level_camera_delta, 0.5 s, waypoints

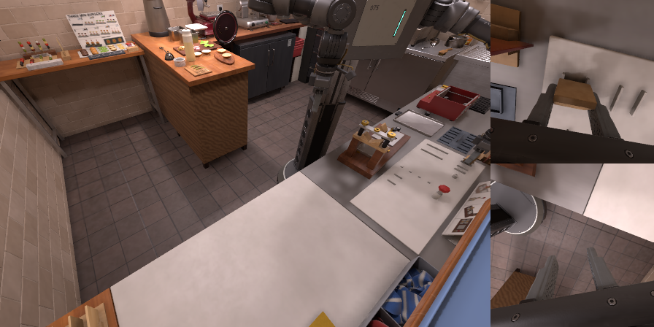R 273 398 712, 0 100 0, -35 0 -94, 42. L 1103 686 720, 0 100 0, -81 1 -59, 43. Base. Camera 1580, 0 71 70, 100 0 0

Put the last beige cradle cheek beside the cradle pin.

R500500500 L447463527500499500490 B500500500
